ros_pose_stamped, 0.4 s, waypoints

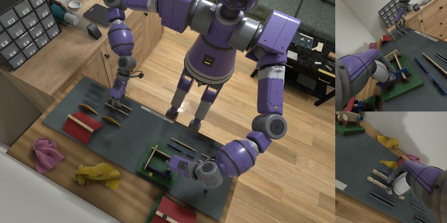R 338 -327 44, 7 0 -100, 100 0 7, 13, tips 15 33 125, 24 61 126, 6 61 125, -10 40 66. L 513 76 90, -1 -12 -99, -5 99 -12, 0, tips 15 -39 124, 23 -53 126, 6 -54 125, -11 -43 55. Base. Camera 739 54 970, -46 -13 -88, -45 89 11
right_pose: {position: {x: 0.3382, y: -0.3271, z: 0.0435}, orientation: {x: 0.707, y: 0.706, z: 0.027, w: 0.025}}
right_gripper: {position: 0.0130}
right_thumb: {thumb_x: 0.0152, thumb_y: 0.0330, thumb_z: 0.1246}
right_index: {index_x: 0.0242, index_y: 0.0610, index_z: 0.1255}
right_middle: {middle_x: 0.0061, middle_y: 0.0611, middle_z: 0.1249}
right_ring: {ring_x: -0.0100, ring_y: 0.0402, ring_z: 0.0658}
left_pose: {position: {x: 0.5125, y: 0.0763, z: 0.0904}, orientation: {x: 0.024, y: -0.998, z: 0.060, w: 0.008}}
left_gripper: {position: 0.0000}
left_thumb: {thumb_x: 0.0146, thumb_y: -0.0389, thumb_z: 0.1245}
left_index: {index_x: 0.0230, index_y: -0.0526, index_z: 0.1259}
left_middle: {middle_x: 0.0058, middle_y: -0.0538, middle_z: 0.1248}
left_ring: {ring_x: -0.0107, ring_y: -0.0434, ring_z: 0.0554}
base: {forward: 0.0000, left: 0.0000, turn_left: 0.000}

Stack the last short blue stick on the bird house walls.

right_pose: {position: {x: 0.3381, y: -0.3271, z: 0.0434}, orientation: {x: 0.707, y: 0.706, z: 0.027, w: 0.025}}
right_gripper: {position: 0.0131}
right_thumb: {thumb_x: 0.0152, thumb_y: 0.0334, thumb_z: 0.1246}
right_index: {index_x: 0.0243, index_y: 0.0614, index_z: 0.1256}
left_pose: {position: {x: 0.5125, y: 0.0763, z: 0.0861}, orientation: {x: 0.024, y: -0.998, z: 0.060, w: 0.008}}
left_gripper: {position: 0.0004}
left_thumb: {thumb_x: 0.0167, thumb_y: -0.0519, thumb_z: 0.1202}
left_index: {index_x: 0.0213, index_y: -0.0445, index_z: 0.1229}
left_middle: {middle_x: 0.0058, middle_y: -0.0498, middle_z: 0.1228}
left_ring: {ring_x: -0.0108, ring_y: -0.0434, ring_z: 0.0553}
